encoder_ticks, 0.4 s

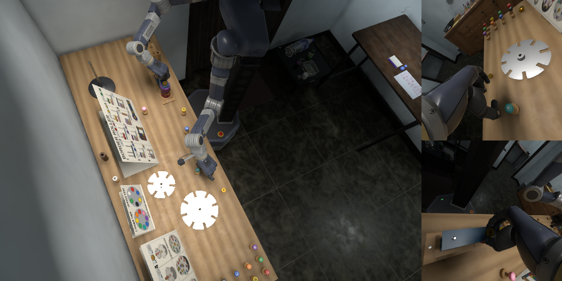R joints -8 70 -83 55 105 -93 -105, 368 100 136, 0 1 -100, -97 23 0, 17, tips 16 31 124, 24 63 125, 6 63 125, -10 42 57, -22 41 51. L joints 81 23 -16 89 -27 -94 59, 153 651 111, 0 0 -100, 64 -77 0, 28, tips 16 -17 107, 16 -77 108, 6 -43 74, -10 -40 66, -21 -39 59. Torso joints 654. Base. Camera 304 948 1393, -14 -34 -93, -99 6 13
1956,2841,1105,2676,3247,989,858,17,16,31,124,24,63,125,6,63,125,-10,42,57,-22,41,51,2970,2310,1864,3065,1741,983,2717,28,16,-17,107,16,-77,108,6,-43,74,-10,-40,66,-21,-39,59,654,0,0,2048

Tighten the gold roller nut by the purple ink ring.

1835,2895,1075,2561,3235,842,587,26,15,26,124,24,69,125,6,68,126,-10,41,57,-22,41,52,2970,2311,1865,3067,1741,980,2716,28,16,-17,107,16,-77,107,7,-43,74,-10,-40,66,-21,-39,60,652,0,0,2048
